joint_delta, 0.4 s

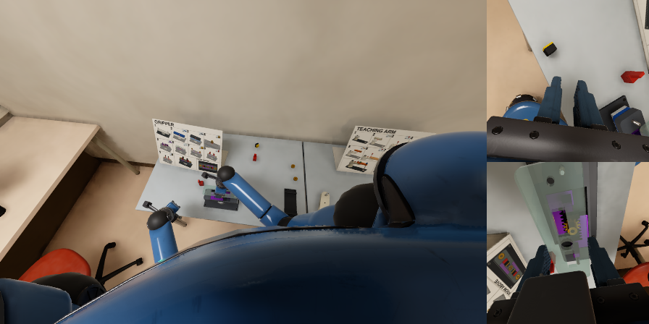R joints -31 1 96 9 -85 144, 412 26 126, 10 24 -97, -92 38 0, 54. L joints 10 -24 115 0 -63 -155, 384 268 126, 46 8 -88, 52 -83 20, 21. Torso joints 839. Base. Head -16 60. Camera 94 -18 948, 48 -13 -87, -27 -96 0

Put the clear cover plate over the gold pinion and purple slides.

R487490501499512511490 B500500500
